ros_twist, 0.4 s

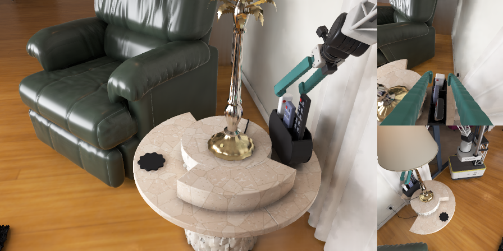R 964 742 279, 48 47 -74, 69 -72 -1, 64. Camera -159 357 898, 65 51 -57, 61 -79 -1

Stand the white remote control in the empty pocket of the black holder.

twist: {linear: {x: -0.098, y: -0.096, z: 0.125}, angular: {x: 0.00, y: 0.00, z: 0.00}}
gripper: {position: 0.064}
